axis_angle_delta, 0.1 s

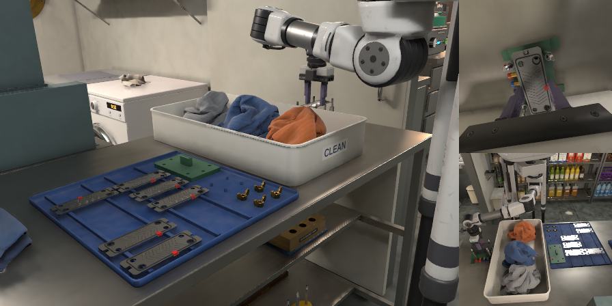R 492 -549 107, 0 0 -100, -94 34 0, 49. Base. Camera 205 821 403, 39 -86 -33, -91 -40 -3

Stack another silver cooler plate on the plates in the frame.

position: 0.0 0.0 -2.4; gripper: 3.8
base: 0.0 0.0 0.0
